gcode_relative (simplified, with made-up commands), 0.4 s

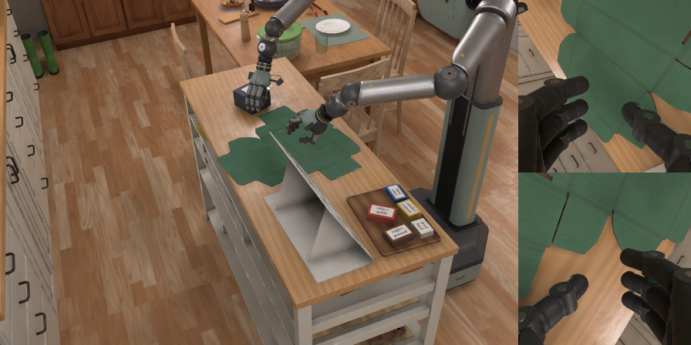R 754 -227 96, 38 33 -87, 66 56 50, 30, tips 0 -24 145, 23 23 147, 0 23 147, -23 23 147. L 704 75 142, 34 -58 -74, -37 64 -68, 30, tips 0 25 145, 23 -23 147, 0 -23 147, -23 -23 147. Base. Camera 1318 1542 1259, -23 -74 -63, -93 35 -7

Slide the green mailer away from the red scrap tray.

T1 G91 G1 X0.0 Y0.0 Z0.0 A0.0 B0.0 C0.0 S29.8
T2 G91 G1 X-12.6 Y32.0 Z1.2 A7.9 B5.9 C6.0 S29.4
